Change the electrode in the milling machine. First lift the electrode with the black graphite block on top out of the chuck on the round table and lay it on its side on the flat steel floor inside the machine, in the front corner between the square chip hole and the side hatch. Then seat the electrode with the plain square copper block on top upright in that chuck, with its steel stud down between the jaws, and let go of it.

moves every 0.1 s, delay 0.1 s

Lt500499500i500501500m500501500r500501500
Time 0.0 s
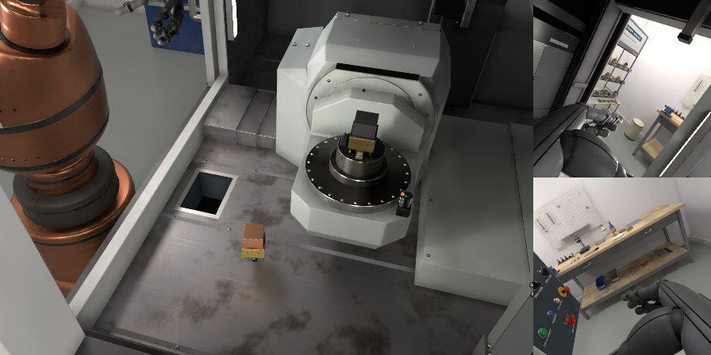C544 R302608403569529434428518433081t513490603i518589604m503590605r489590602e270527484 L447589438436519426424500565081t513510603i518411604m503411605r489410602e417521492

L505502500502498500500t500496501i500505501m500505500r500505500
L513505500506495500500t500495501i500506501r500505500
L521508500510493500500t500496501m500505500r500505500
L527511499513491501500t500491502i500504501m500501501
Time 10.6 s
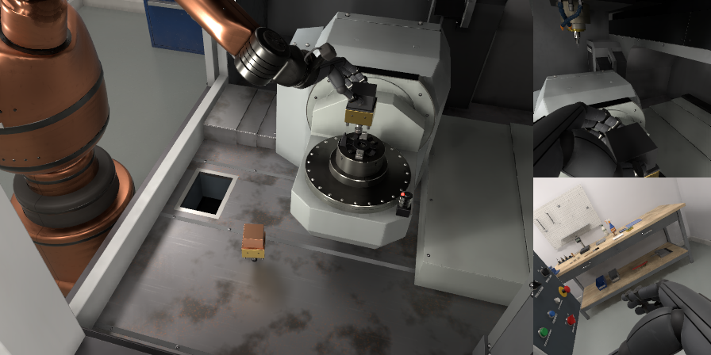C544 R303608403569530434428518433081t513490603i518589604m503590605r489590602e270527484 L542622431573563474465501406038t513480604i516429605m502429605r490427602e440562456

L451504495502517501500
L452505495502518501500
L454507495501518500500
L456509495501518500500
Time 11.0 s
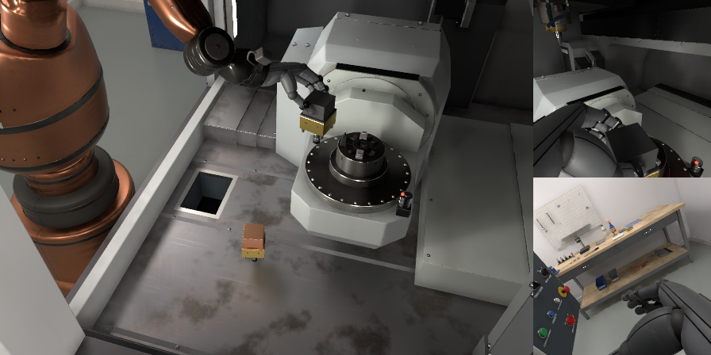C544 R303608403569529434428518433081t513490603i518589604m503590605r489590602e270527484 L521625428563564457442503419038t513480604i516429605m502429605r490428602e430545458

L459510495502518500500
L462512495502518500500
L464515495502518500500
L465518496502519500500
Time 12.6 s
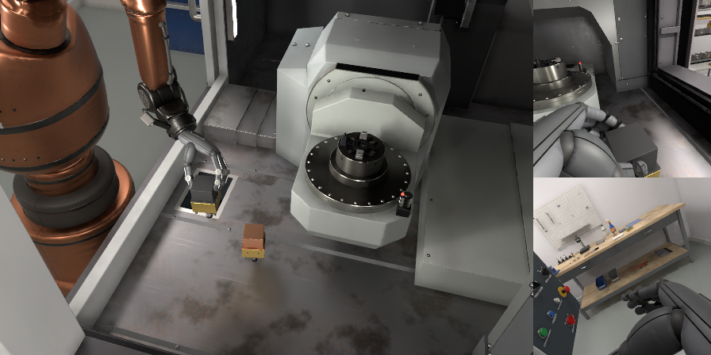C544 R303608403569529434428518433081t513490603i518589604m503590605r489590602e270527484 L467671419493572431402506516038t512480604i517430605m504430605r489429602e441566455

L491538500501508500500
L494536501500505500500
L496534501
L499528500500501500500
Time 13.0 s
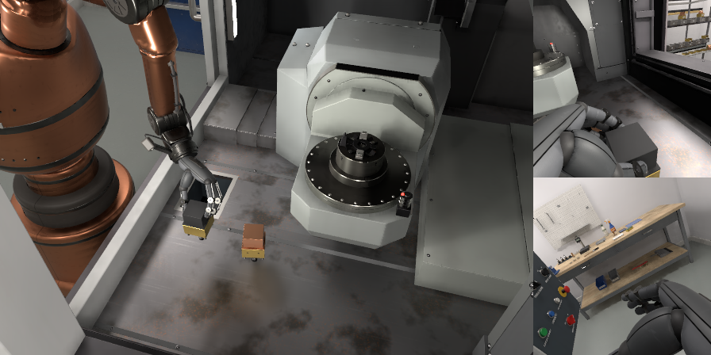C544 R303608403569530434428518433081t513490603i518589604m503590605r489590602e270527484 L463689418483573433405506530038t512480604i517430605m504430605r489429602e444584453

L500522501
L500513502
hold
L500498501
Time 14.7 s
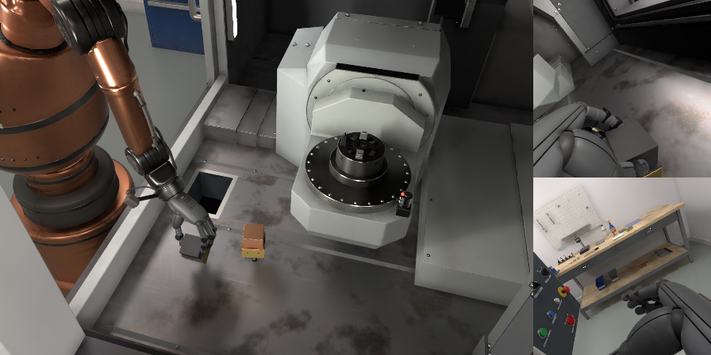C544 R302608403569529434428518433081t513490603i518589604m503590605r489590602e270527484 L459705408494597475405503532038t514480604i517429605m504430605r490429602e425588434

L496508488518499494500
L497509489517500494500
L498509490515500495500t501469488m499511498r499504500
L499510492514499495500
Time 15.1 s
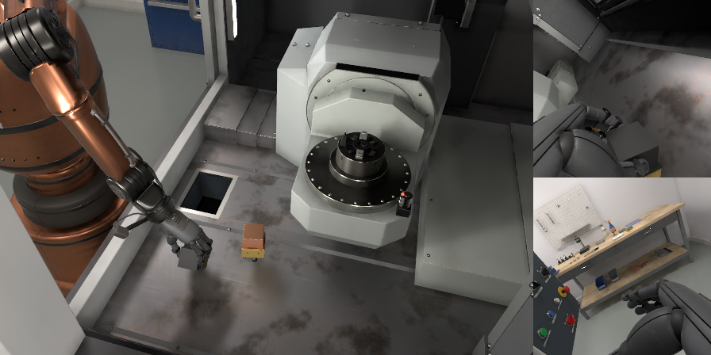C544 R302608403569529434428518433081t513490603i518589604m503590605r489590602e270527484 L458710403502600501406502533038t515480604i517429605m504430605r490430602e403595423

L499509489512499495500
L497509483513500495500e449570519
L495510482515500495500t500469487i501519497m501511498
L496513486516500494500
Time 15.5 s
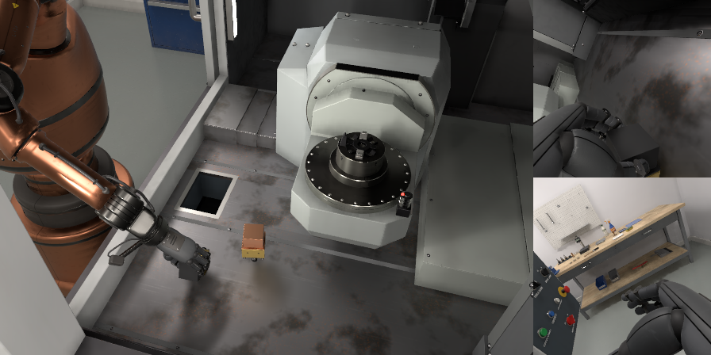C544 R302608403569529434428518433081t513490603i518589604m503590605r489590602e270527484 L457715399508597522406500533038t515480604i517429605m503430605r489430602e377621425

L497513490515500494500
L498511494513500496500e528515509
L499508496509500497500e529506505
Lt500469488r499505500
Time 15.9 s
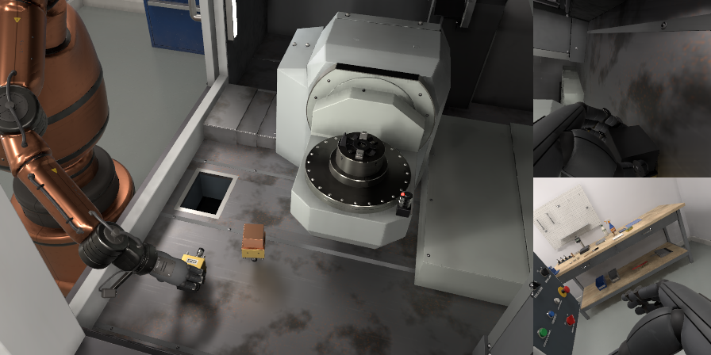C544 R302608403569529434428518433081t513490603i518589604m503590605r489590602e270527484 L455720394516588545406500533038t514480604i518430605m503430605r490428602e383635432

L501502499500500500500
hold
hold
L501502500t501478493i501511499m501507499r500503500
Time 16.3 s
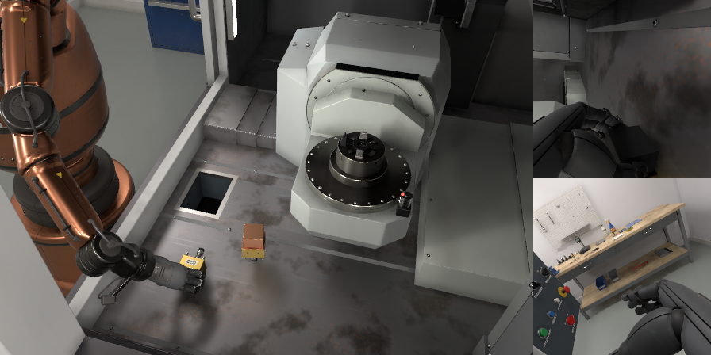C544 R302608403569529434428518433081t513490603i518589604m503590605r489590602e270527484 L455720394517586549406501533038t512481604i518430605m503430605r489428602e387636433

Lt500495499i500503500m500502500r500501500
Lt500501500i500498500m500498500r500498500
Lt500503500i500496500m500496500r500496500
Lt501508500i500493500m500493500r500493500
Lt501525499i500486500m500483500r500486500
Lt501521500i500490500m500488500r501490500
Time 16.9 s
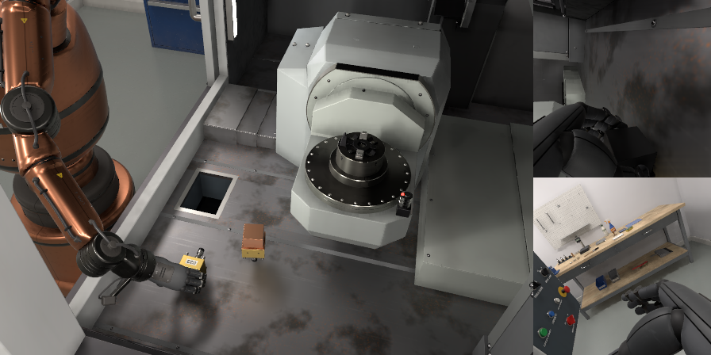C544 R302608403569529434428518433081t513490603i518589604m503590605r489590602e270527484 L455721394517586548406500533047t512485604i518425605m503426605r489423602e387636433

Lt500513500i500497500m501496500r501496500
Lt500502500r500502500
Li500501500
Lr500502500
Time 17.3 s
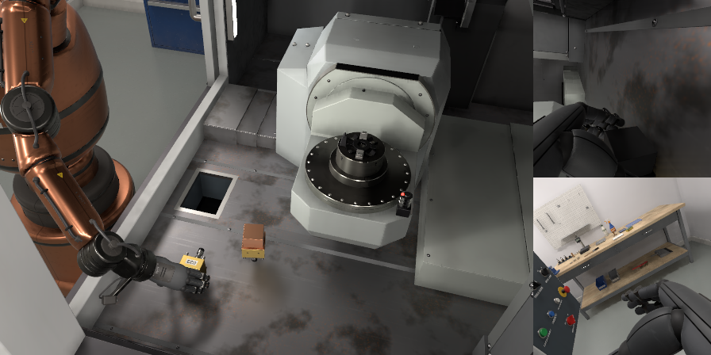C544 R302608403569529434428518433081t513490603i518589604m503590605r489590602e270527484 L455721394517586548406500533076t513505605i518417606m504416606r489415602e387636433

hold
hold
L501490501
L502480503e480482488
L502472505498500500500e477471482
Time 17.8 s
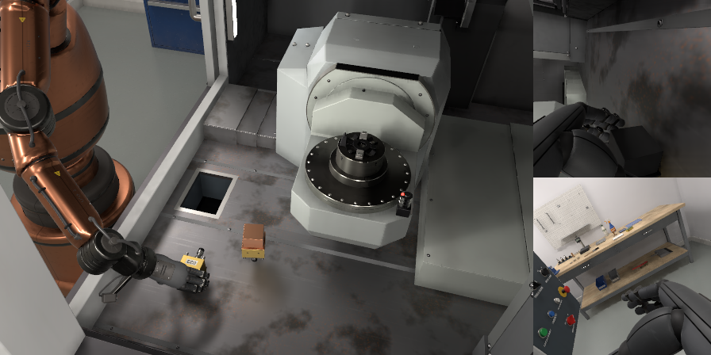C544 R303608403569529434428518433081t513490603i518589604m503590605r489590602e270527484 L455718394517586548406500533075t513505605i518417606m504417606r489417602e386635432

L504469508496500501500
L508467511492499503500
L513467515487498503500
L514470517484497503500
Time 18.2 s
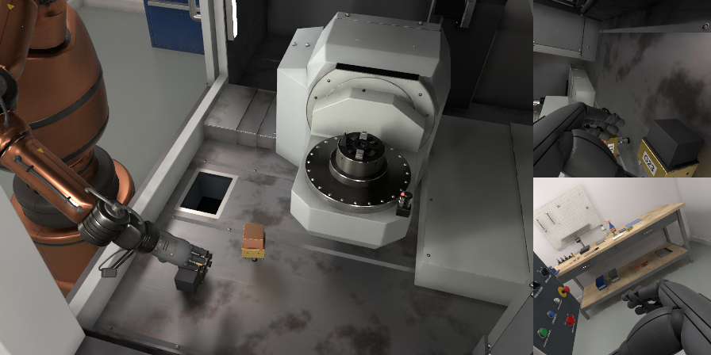C544 R302608403569529434428518433081t513490603i518589604m503590605r489590602e270527484 L458704398514591539405501532075t513505605i518417606m504417606r490417602e376620425

L514473518483497504500
L515475517483497504500
L515477517483497503500
L515480516483498503500
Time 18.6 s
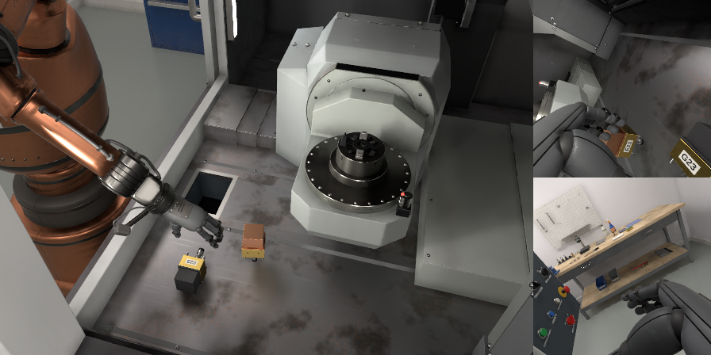C544 R302608403569529434428518433081t513490603i518589604m503590605r489590602e270527484 L464693405508599515404504527075t513505605i518417606m504417606r490417602e385595420

L515483515483498504500
L515486515482498504500
L515489515482497504500
L515492515482497504500
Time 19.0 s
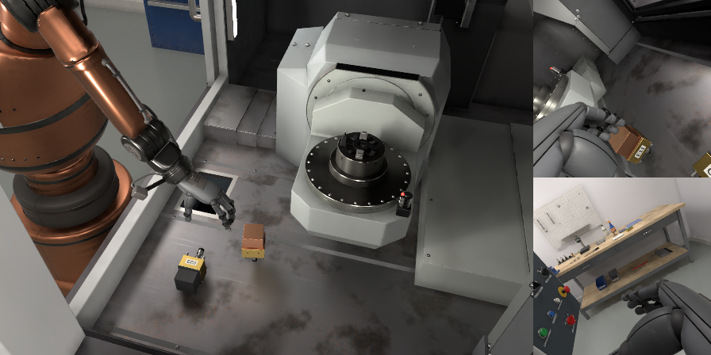C544 R302608403569529434428518433081t513490603i518589604m503590605r489590602e270527484 L471686411504599489403506522075t513505605i518417606m504417606r490417602e412574429

L514495515482498504500
L515498515482498504500
L515501516482497504500
L515504516482497504500
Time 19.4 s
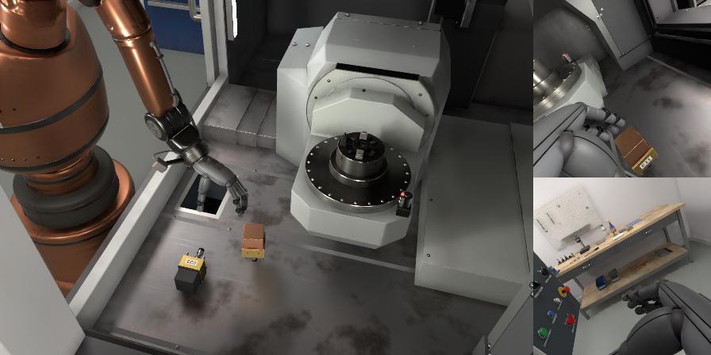C544 R302608403569529434428518433081t513490603i518589604m503590605r489590602e270527484 L478684417500593463402506517075t513505605i518417606m504417606r490417602e433570443

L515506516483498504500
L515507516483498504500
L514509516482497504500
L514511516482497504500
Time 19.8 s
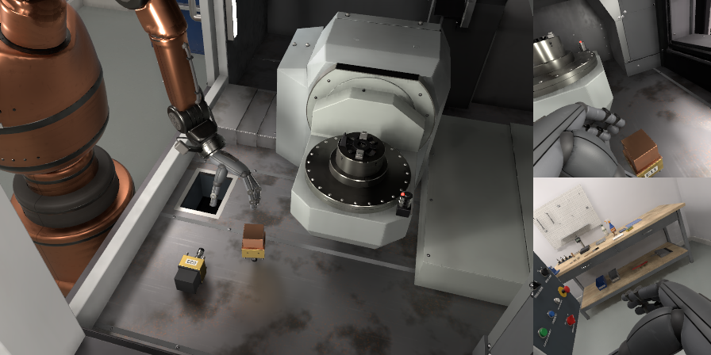C544 R302608403569529434428518433081t513490603i518589604m503590605r489590602e270527484 L484686423497580440401505512075t513505605i518417606m504417606r490417602e445577456

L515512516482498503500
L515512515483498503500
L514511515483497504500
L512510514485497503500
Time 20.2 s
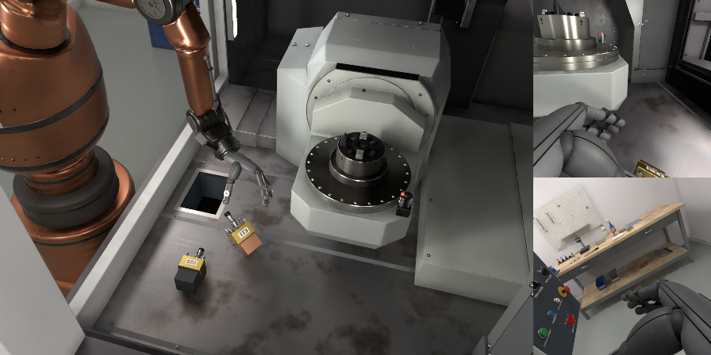C544 R302608403569529434428518433081t513490603i518589604m503590605r489590602e270527484 L491691429495561421400502507075t513505605i518417606m504417606r490417602e453590468

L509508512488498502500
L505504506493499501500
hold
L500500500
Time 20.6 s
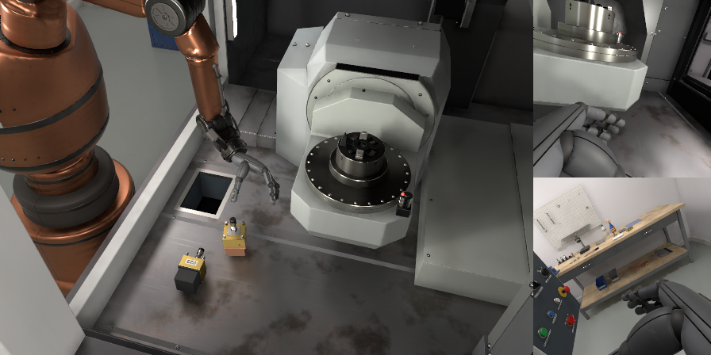C544 R302608403569529434428518433081t513490603i518589604m503590605r489590602e270527484 L494693433496548412400500505075t513505605i518417606m504417606r490417602e456600475

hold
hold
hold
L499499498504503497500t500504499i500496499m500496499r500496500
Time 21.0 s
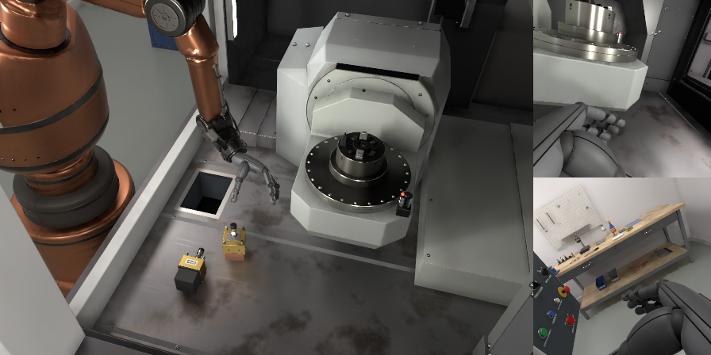C544 R302608403569529434428518433081t513490603i518589604m503590605r489590602e270527484 L494693433496548413400500505075t513505605i518417606m504417606r490417602e456600475

L497498495507505493500
L495498494509507490500m500497500
L495498494511508488500
L495497493511508487500r500499500
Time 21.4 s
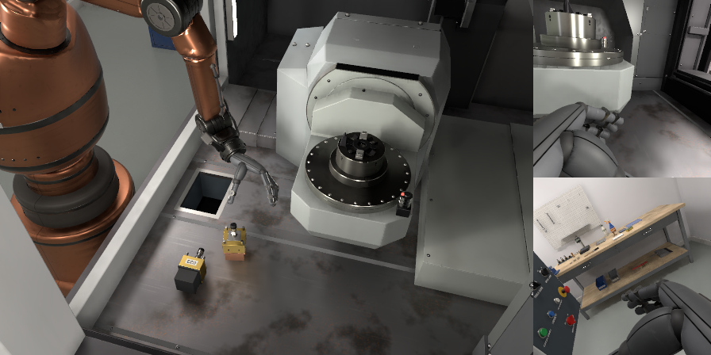C544 R302608403569529434428518433081t513490603i518589604m503590605r489590602e270527484 L493693431495559419402511514081t513508604i518413605m504413605r489413602e455598472

L495498493511508488500
L495498494511508488500
L495498494511508488500
L494498493511508488500
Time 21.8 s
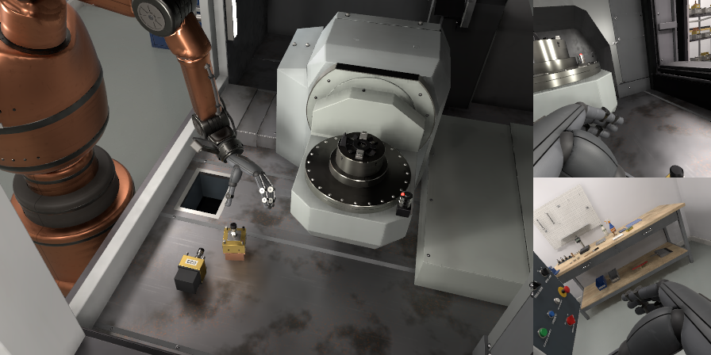C544 R302608403569529434428518433081t513490603i518589604m503590605r489590602e270527484 L491693428499572431408526529081t513508604i518413605m504413605r489412602e453595466

L494499494511508488500
L495500494511508488500
L495500495511508488500
L495499495511508488500
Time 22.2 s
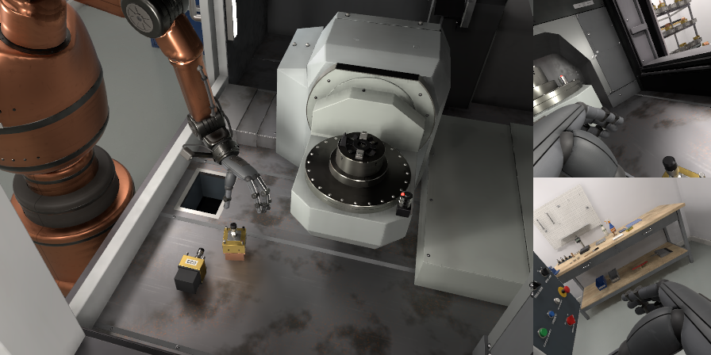C544 R302608403569529434428518433081t513490603i518589604m503590605r489590602e270527484 L488693426505583444418535545081t513508604i518413605m504413605r489412602e450593460

L494500494511508488500
L495501495511507488500
L494501496511508488500
L495501496511508488500
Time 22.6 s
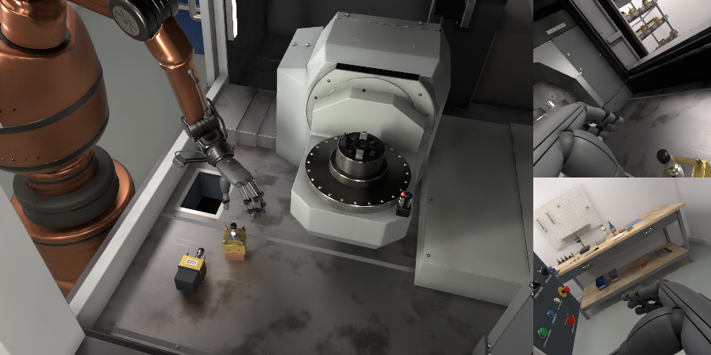C544 R302608403569529434428518433081t513490603i518589604m503590605r489590602e270527484 L486693424515589458431540560081t513508604i518413605m504413605r489412602e446591454

L495501495511508487500
L494501495511508488500
L495502496511508488500
L495502497511508488500
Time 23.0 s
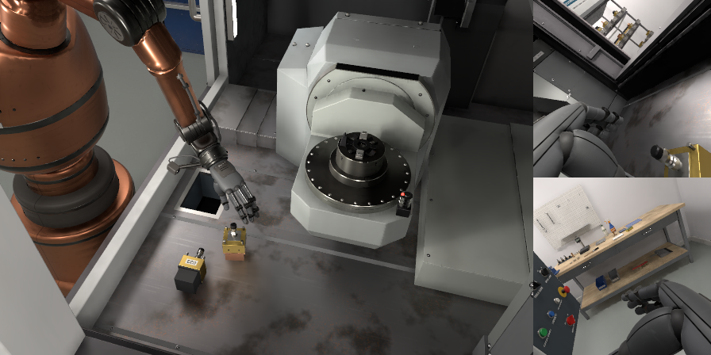C544 R302608403569529434428518433081t513490603i518589604m503590605r489590602e270527484 L484694422528591471447540575081t513508604i518413605m504413605r489412602e441590448

L494502497511508488500
L495503497511508488500
L495504497511508488500
L495503497511508488500
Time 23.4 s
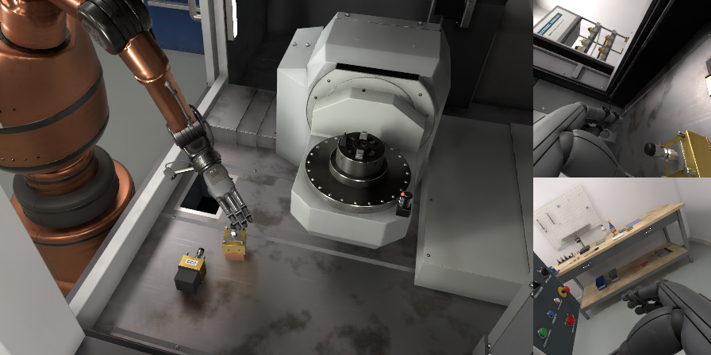C544 R302608403569529434428518433081t513490603i518589604m503590605r489590602e270527484 L483695421542589482464534587081t513508604i518413605m504413605r489412602e436591442

L495503498511507488500
L494504498511508487500
L495505498511508487500
L495505498511508488500
